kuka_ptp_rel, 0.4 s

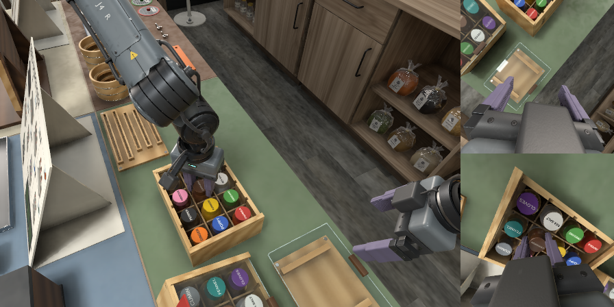R joints 50 22 -96 76 -60 -30 -41, 387 -105 868, 0 0 -100, 1 100 0, 33. L joints 30 40 -42 79 -80 -16 1, 430 228 969, -11 -41 -91, -97 25 0, 94. Torso joints 653. Base. Camera 711 61 1415, -61 -19 -77, -31 95 1

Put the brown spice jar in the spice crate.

R: PTP_REL {A1 -0.41, A2 -0.42, A3 -0.34, A4 -1.32, A5 1.05, A6 0.28, A7 -0.98}
R: GRIP(29.5)
